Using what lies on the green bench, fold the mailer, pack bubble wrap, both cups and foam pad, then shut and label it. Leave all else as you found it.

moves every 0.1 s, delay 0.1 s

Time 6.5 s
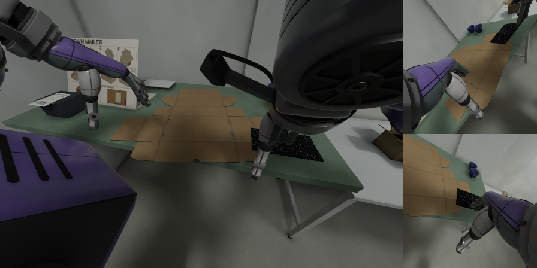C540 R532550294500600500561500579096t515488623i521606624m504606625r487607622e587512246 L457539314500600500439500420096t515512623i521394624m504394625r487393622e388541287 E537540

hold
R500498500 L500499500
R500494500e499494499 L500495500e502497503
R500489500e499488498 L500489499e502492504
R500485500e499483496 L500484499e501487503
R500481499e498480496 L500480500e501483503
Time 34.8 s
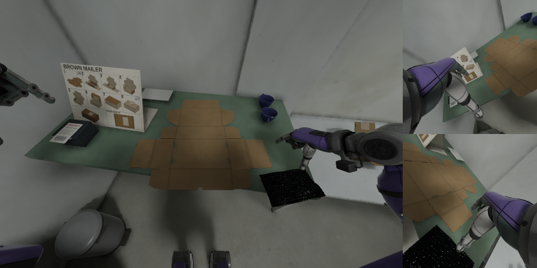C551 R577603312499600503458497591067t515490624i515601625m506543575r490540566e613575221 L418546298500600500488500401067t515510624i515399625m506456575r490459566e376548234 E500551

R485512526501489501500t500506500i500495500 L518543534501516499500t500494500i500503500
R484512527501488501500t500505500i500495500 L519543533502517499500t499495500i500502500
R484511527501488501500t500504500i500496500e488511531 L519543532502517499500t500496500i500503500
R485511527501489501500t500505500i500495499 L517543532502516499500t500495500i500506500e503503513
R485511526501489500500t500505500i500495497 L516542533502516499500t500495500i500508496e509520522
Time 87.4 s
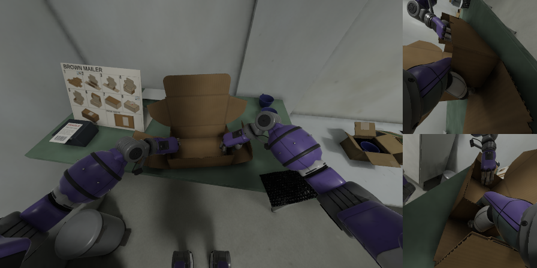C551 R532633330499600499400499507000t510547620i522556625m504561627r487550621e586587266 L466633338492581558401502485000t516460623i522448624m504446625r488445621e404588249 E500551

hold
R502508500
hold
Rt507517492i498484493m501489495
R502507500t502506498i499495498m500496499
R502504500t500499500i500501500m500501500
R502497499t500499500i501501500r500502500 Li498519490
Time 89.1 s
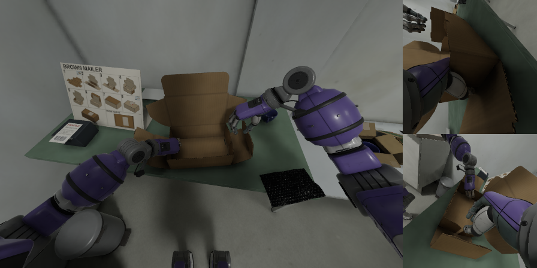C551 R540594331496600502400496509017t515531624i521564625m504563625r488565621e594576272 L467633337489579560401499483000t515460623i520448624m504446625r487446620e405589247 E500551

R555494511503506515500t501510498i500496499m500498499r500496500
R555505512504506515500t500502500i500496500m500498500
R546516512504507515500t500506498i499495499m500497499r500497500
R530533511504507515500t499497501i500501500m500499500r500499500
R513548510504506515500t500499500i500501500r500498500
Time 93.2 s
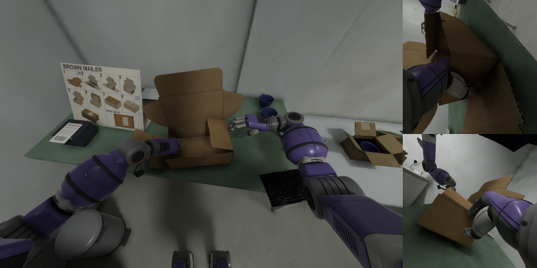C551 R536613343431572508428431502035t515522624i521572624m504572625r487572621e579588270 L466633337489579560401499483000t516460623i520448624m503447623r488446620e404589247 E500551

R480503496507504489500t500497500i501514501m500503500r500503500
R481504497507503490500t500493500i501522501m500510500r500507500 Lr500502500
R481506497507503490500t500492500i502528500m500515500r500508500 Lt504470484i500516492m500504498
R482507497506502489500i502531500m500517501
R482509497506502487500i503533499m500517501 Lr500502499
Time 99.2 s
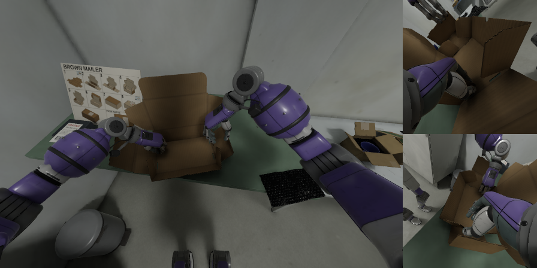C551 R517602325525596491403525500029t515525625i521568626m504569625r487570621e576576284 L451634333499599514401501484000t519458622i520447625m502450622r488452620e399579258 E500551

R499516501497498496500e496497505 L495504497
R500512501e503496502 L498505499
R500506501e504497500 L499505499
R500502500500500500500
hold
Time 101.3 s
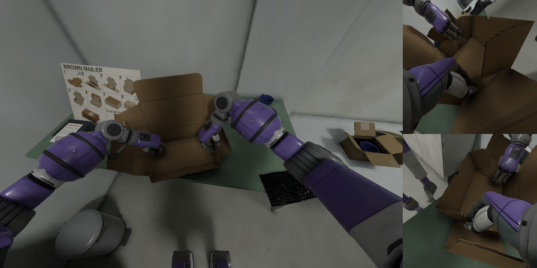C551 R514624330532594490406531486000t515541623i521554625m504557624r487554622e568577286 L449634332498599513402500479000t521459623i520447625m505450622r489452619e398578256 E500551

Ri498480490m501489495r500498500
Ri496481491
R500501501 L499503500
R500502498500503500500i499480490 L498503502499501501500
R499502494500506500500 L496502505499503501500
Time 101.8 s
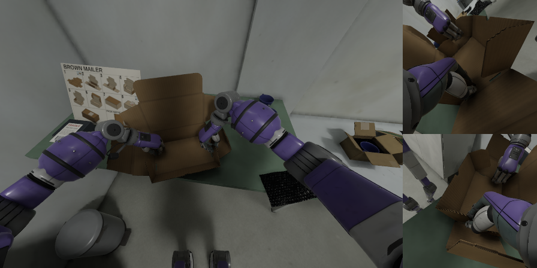C551 R514624330532594490406530486000t515542622i521554625m505558625r487552622e568577286 L449634332498599513402501479000t521459623i520447625m505450622r489452619e398578256 E500551

R499502491500509500500 L494502508500504501500
R499503491500509501500 L494503510500504500500
R499503490499509501500 L494503510500504500500
R499503490499509500500 L494502510500504500500
R499504492500508500500 L495502509500504500500
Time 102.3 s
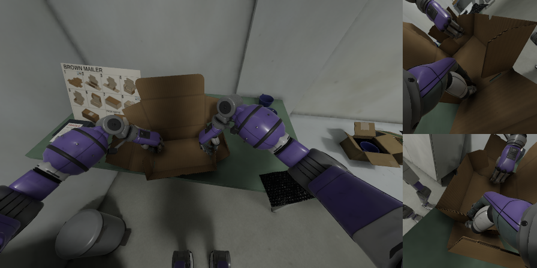C551 R512624325527595485404528501000t515542622i522554624m505557624r487552622e572581282 L447634336498599513401500487000t521459623i520447625m505449622r488451620e401578261 E500551

R500504495500505500500 L496502507
R501507499498503501500 L497503504499501500500t504471485r500503499
R502511503498501503500
R502514505499501504500
R502516505501501505500
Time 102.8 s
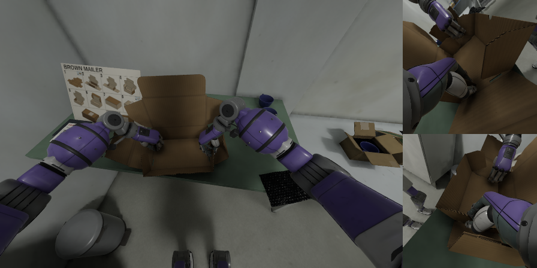C551 R512625325522596483403524508000t515542622i522554624m505557624r487552622e573582281 L447634337500599513400501491000t521459623i520447625m505449622r488451620e402578263 E500551

R502517504504501506500t507531483m500489495
R503517502507500506500
R503517500508500506500
R502515501508500506500t505533481i497482491m500492496 Lm500511493r501504498
R503514501507500506500
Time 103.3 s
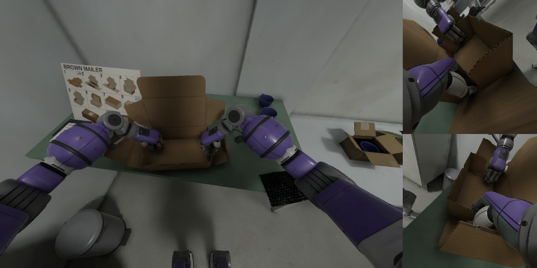C551 R512630328510599491401511511000t515541623i522553624m505554624r487551621e576585276 L447634338499599513400501491000t521459623i520447625m505449622r488451620e402578263 E500551

R503514501506500504500m500493496r500503501
R503512501504500502500 L498502502
Lm503512493
hold
hold
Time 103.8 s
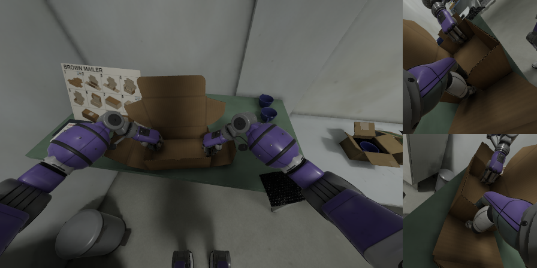C551 R512632329503600500401503512000t514542622i522554624m504554624r488550621e579587271 L447634338499599513400501491000t521459623i520447625m503449621r489451620e402578264 E500551

R499509500500498500500t505531483 L494503498506498498500t504473486i500521489m500511494r500503499
R497510500500498501500 L491503495512497497500
R496510499500498502500t505529484i498482492m500494497r500500501 L489503494515498497500t503474487i500520490m499510494r500504498
R497509498500497502500r500499500 L490504496517499497500
Rt505528485 L493505497519499500500t502476488i500519490r501507497
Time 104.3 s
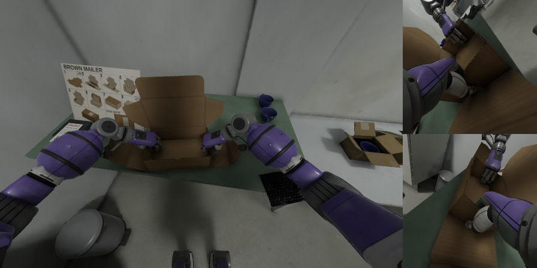C551 R511633329500600500401500510000t513542622i519554624m504555624r488553622e578588271 L444634336503596529401506490000t522459623i520447625m508448623r488449621e396579253 E500551

R499508499i502481491 L496505498518498504500
Rt507527486 L497506498517497507500t502478490m497513492r502509495
L498506499515495508500
L498506500513495507500
L498505501511496505500i501519491m503514491
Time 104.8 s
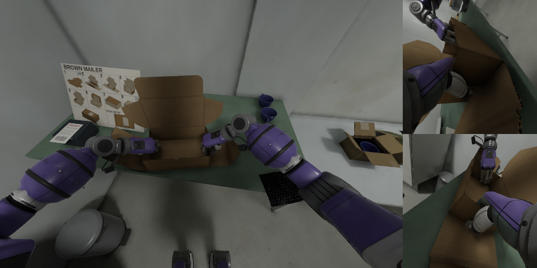C551 R511633330499600500400499509000t515542622i523554624m504555624r488552622e578588271 L444634336495585553401502488000t520458622i519447625m502447623r488448622e393579244 E500551

Rt504526486i497482491m501494497 L497505501507498503500
hold
Lt503479491i502518492
hold
Rt505526487i501481491
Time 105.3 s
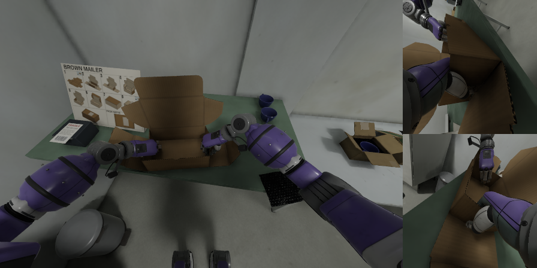C551 R511634329499600500400499509000t513543622i518554624m504555624r488552622e578588271 L444634336490580560401499486000t521458623i517447625m506447623r489448622e393580241 E500551

R497507498 Li502516492
R493506498
R491505498
R491504497t503520491i499486494m500495498 Li501518492m499514490
R494502497t501507497i499496498m500498499
R496500498t501500500i500501500m500499500r500501500
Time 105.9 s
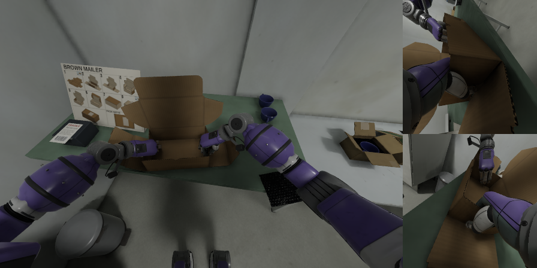C551 R508633329500600500400500509000t513542622i521553624m504556624r488552622e576588272 L444634336490579560401498485000t521459623i519447625m506447623r489448621e393580241 E500551

R498493499t501499500i500502500m500500499r500502500
R499483499t501499500i500502500m500501499r500503500 L497505501502499500500
R500468500t501499499i500503500m500502499r500503500
R500457500t501494500i500506500m500505500r500508500 Lt501477489
R500453500t501490501i500508501m500508501r500515500
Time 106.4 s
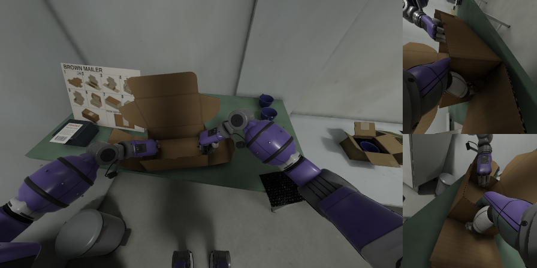C551 R508626328500600500400500508003t514540622i521557624m504558624r487556622e577586273 L444634336490579561401499485000t522460623i520448625m505449622r489451620e393580241 E500551

R501452500t501490502i500507501m500506501
R501452500500500501500r500505499
R503453501500500503500r500499499
R514457504500500509500i500501500m500501500
R527465508500499514500t500499500
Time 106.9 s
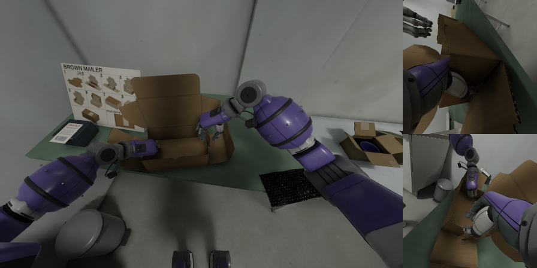C551 R509597329496600501400496508022t515529624i521565625m504565625r487568621e582578279 L443634336489579560401498485000t521460623i520448625m505449622r489451620e393580241 E500551

R540479511500499517500r500499500
R547491513500499518500t500496500i500503500m500503500r500502500
R551497514501499518500t500495500i500505500m500504500r500504500 L500505500
R550501514501500517500t500497500i500503500r500503500
R544512515501500516500t500493500i500507500m500507500r500507500
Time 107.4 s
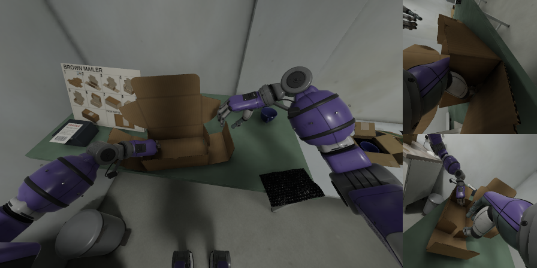C551 R528589334469595502405469506028t515525624i521568625m504569625r487569621e592578272 L443634336489579560401498485000t521460623i520448625m505449622r489451620e393580241 E500551

R535525516500499516500t500497500i500503500m500503500r500503500
R518538515500499517500t500492500i500507500m500507500r500507500
R504547512501499517500t500497500i500502500m500502500r500502500
R496542506501500516500t500493500i500507500m500507500r500507500
R495529502501500516500t501498500i500502500m500502500r500502500
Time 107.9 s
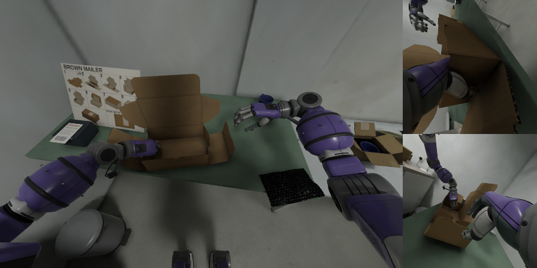C551 R541602341440580502420440505044t514517624i521576625m504576625r487577621e588582270 L443634336489579560401498485000t521460623i520448624m505449622r489451620e393580241 E500551

R496519499501499515500t501493500i500507500m500507500r500507500
R497512500501499514500t500489500i500510500m500510500r500510500
R498507500501500509500
R499504501500500504500
Ri500502500m500502500
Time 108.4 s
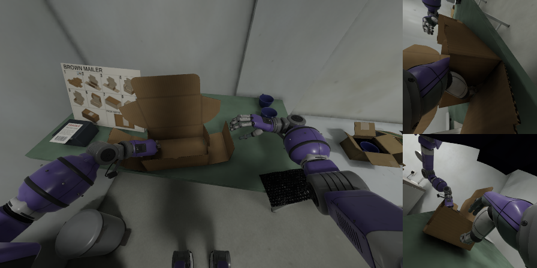C551 R539611341422562503438422503067t515506624i521588625m504588625r487588621e580585273 L443634336489579560401498485000t521460623i520448624m505449622r489451620e393580241 E500551

hold
hold
hold
R495482503500499492500t500505500i500497500m500497500r500497500
R487464505500499485500t500510500i500492500m500492500r500491500
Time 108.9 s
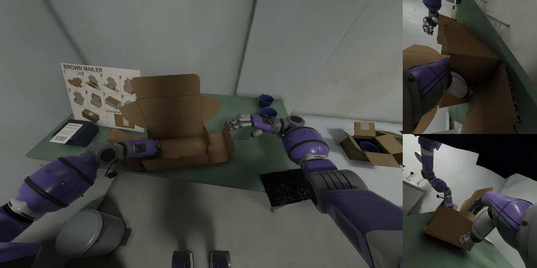C551 R538609341424565503436424503069t515505624i521589625m504589625r487589621e581585273 L443634336489579560401498485000t521460623i520448624m505449621r489451620e393580241 E500551

R477461505500499481500t500514500i500488500m500488500r500487500
R468471504499499481500t500513500i500488500m500488500r500488500
R460487503499499482500t500510500i500488500m500488500r500488500
R458504501500499482500t500509500i500488500m500488500r500488500e493496511
R465521501500499482500t500509500i500488500m500488500r500488500
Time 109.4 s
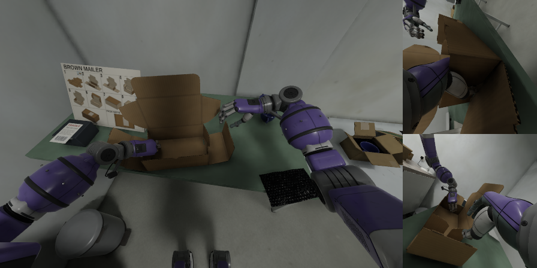C551 R524598343447585501415447502036t515521624i521572626m504572625r487572621e582582275 L443634336489579560401498485000t521460623i520448624m505449621r489451620e393580241 E500551

R476533502500499482500t500509500i500487500m500488500r500488500
R486541502500499483500t500509500i500494500m500495500r500495500
R494543503500499485500t500509500i500495500m500495500r500496500
R498537503500499491500t501506498i500494498m500497499r500498500
R498529502t501500500i500498500m500498500 Lt501476489i500516492r500507495
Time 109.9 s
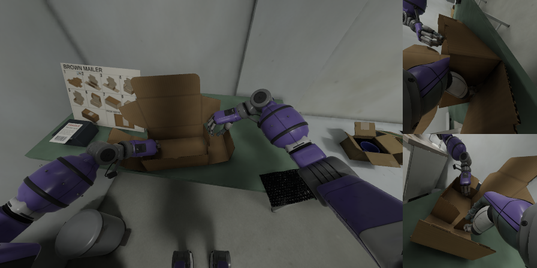C551 R516617344475597500403475500009t515535624i521558626m504559625r487559622e577581279 L443634336489579560401498485000t521460623i520448624m505449621r489451620e393580241 E500551

R491517500t500501500i500498500m500499500
R483507498t501513496i499493497m500496498 Li501514493
R479501498t503525490i499486494m501493497 Li503511495r502508496
R481500497t502521491m501494497 Li502513494r502507496
R494497499500500498500t502513495i499492497m500498499 Li499517492r501506496
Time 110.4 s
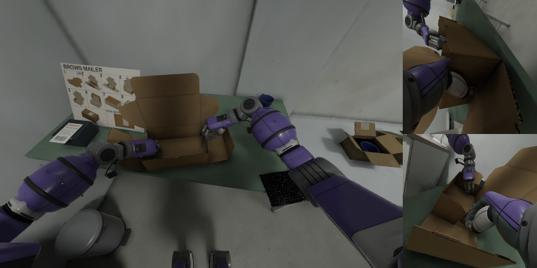C551 R509623343476597500403476500000t515545621i521553624m504553623r487558621e572584279 L443634336489579560401498485000t521460623i521448624m505450621r488452619e393580241 E500551

R506491501500500496500t500491503i500504501m499504502
R509473502500500495500i500504501
R506458500500500496500
R501451499500500497500 Li500515493
R498454498500500500500t500499501
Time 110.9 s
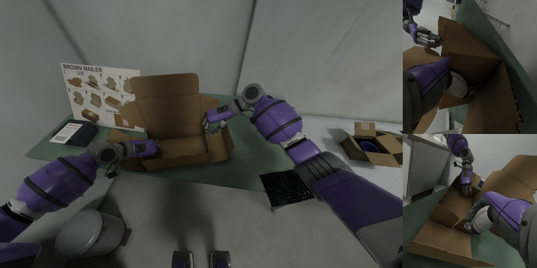C551 R511607343483599500401483500004t515537624i521557625m504556625r487557621e575579283 L443634336489579560401498485000t521460623i519448625m505450621r488452619e393580241 E500551

R505455498500500505500
R515461498501501510500
R530473500502502513500
R541488502502502514500t500497500i500503501m500504501r500503500
R549496504502502515500
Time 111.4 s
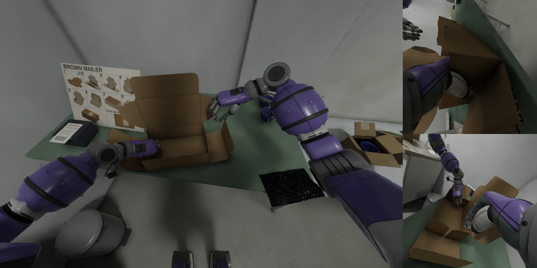C551 R522590342466594504406466501006t515536625i521558625m504557625r487558621e584577279 L443634336489579560401498485000t521460623i519448625m505450621r488452619e393580241 E500551

R549502505502501515500t500498500i500502500
R543513505503502515500t500494500i500506500m500506500r500506500
R534526505503502515500t500499500i500502500m500501500r500501500
R516539503502502515500t500494500i500506500m500505500r500506500
R500543502502502514500t500498500i500501500m500501500r500501500
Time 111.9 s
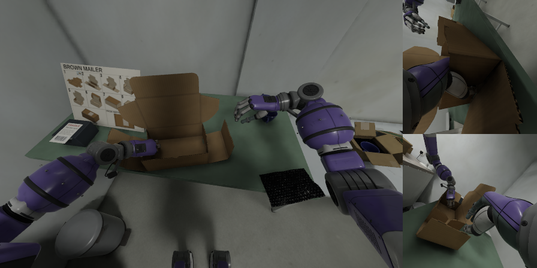C551 R540598345441580510419441502017t515531625i521563626m504563626r487563621e587582272 L443634336489579560401498485000t521460623i519448624m505450621r488452619e393580241 E500551

R494540500502502514500t500493500i500506500m500507500r500507500
R495529500503502514500t500499500i500501500m500501500r500501500
R497520500503502513500t500494500i500506500m500506500r500506500
R498512500502501512500t500490500i500510500m500510500r500509500
R498506500501501508500t500485500i500515500m500515500r500513500
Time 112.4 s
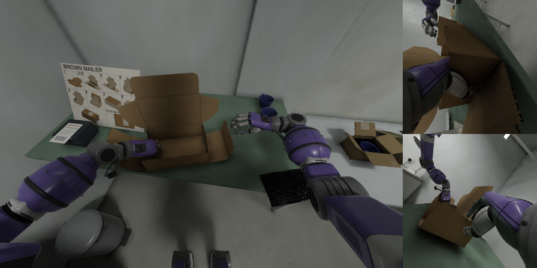C551 R538611345425564515435424501030t515525625i521569626m504569626r487570622e580587271 L443634336489579560401498485000t521460623i519448625m505450621r488452619e393580241 E500551

R499504500501501504500t500483500i500517500m501517500r500515500
Rt500487500r500513500
hold
Lt500476489m501512492r501505497
R500500501
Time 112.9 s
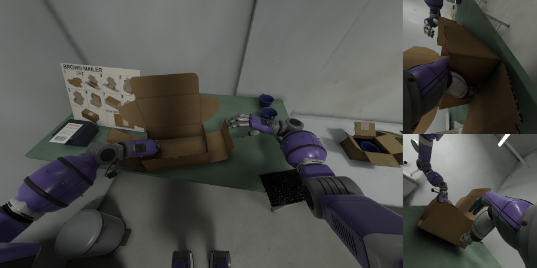C551 R538612345421559516440420500068t514505625i521588626m504588626r487589622e578588271 L443634336489579560401498485000t521460623i519448625m504450621r488452619e393580241 E500551

R500502501t501502500i500499500m500499500r500499500
R503511502503503500500t501506500i500498500m500498500
R506521504506506500500t500501500i500500499r500498500
R507526505507508501500t500501500r500497500
R504524505506508501500t500505500i500497500m500497499
